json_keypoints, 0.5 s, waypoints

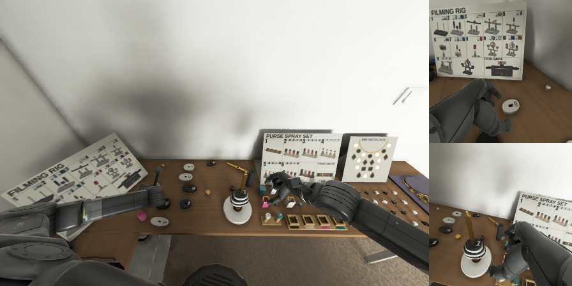R 399 -101 1001, -6 46 -89, 99 12 0, 43, tips 15 7 125, 15 86 125, 7 44 74, -10 40 66, -22 39 59. L 378 437 820, 53 8 -85, 15 -99 0, 33, tips 15 -13 124, 15 -79 125, 6 -43 74, -10 -40 66, -21 -39 60. Base. Head 15 42. Camera 72 23 1495, 72 20 -66, 26 -97 0
{"right": {"points": [405.8, -156.2, 1107.6, 367.7, -104.8, 1001.2, 430.7, -96.9, 1001.4], "thumb": [15.1, 6.6, 124.6], "index": [14.8, 86.2, 125.5], "middle": [6.5, 43.9, 73.9], "ring": [-9.9, 40.1, 65.8], "little": [-21.5, 39.1, 59.2]}, "left": {"points": [314.7, 427.5, 921.4, 382.1, 411.2, 819.9, 373.9, 463.7, 820.0], "thumb": [15.2, -13.2, 124.4], "index": [15.0, -79.5, 125.1], "middle": [6.5, -43.2, 74.1], "ring": [-9.8, -40.3, 66.1], "little": [-21.5, -38.7, 59.6]}, "base": [0.0, 0.0, 0.000], "head": [0.264, 0.724]}

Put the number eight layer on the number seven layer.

{"right": {"points": [405.9, -156.2, 1107.5, 367.8, -104.8, 1001.2, 430.7, -96.9, 1001.3], "thumb": [15.7, 6.8, 124.6], "index": [14.6, 86.5, 125.4], "middle": [6.5, 43.9, 74.0], "ring": [-9.9, 40.1, 65.9], "little": [-21.3, 39.1, 59.3]}, "left": {"points": [340.2, 450.8, 878.1, 406.3, 433.6, 776.5, 401.1, 481.8, 776.5], "thumb": [15.3, -16.3, 124.5], "index": [15.0, -76.8, 125.2], "middle": [6.5, -44.2, 74.1], "little": [-21.3, -38.7, 59.6]}, "base": [0.1, 0.2, -0.001], "head": [0.266, 0.724]}
